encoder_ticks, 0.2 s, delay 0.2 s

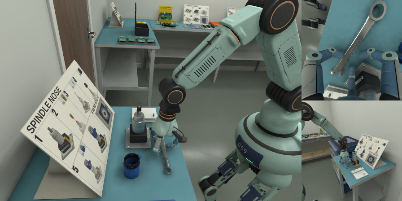R joints 8 27 104 2 38 6, 476 -66 12, 4 0 -100, 96 -27 4, 39, tips 0 -27 133, 23 14 133, -24 14 133. Torso joints 254. Camera 735 379 553, -34 -77 -54, -93 37 7
2135,2350,3234,2074,2481,2121,39,0,-27,133,23,14,133,-24,14,133,254

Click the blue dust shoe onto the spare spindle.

2135,2332,3232,2073,2501,2123,39,0,-27,133,23,14,133,-24,14,132,254
